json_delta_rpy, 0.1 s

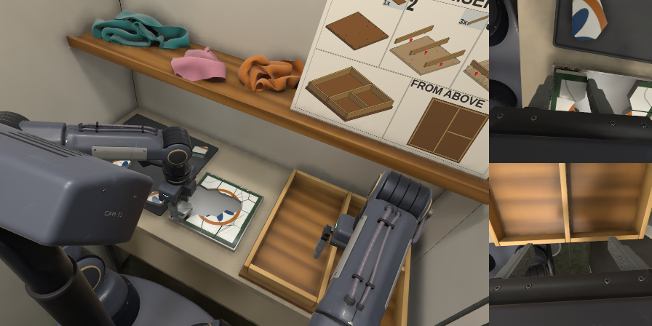R 279 -362 173, 0 0 -100, 0 -100 0, 110. L 319 71 46, 0 0 -100, 100 5 0, 48. Base. Camera -87 -225 717, 68 21 -70, 40 -91 12

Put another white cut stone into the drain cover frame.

{"left": {"position": {"x": 0.2, "y": 0.1, "z": -1.3}, "grip": 0.40}}
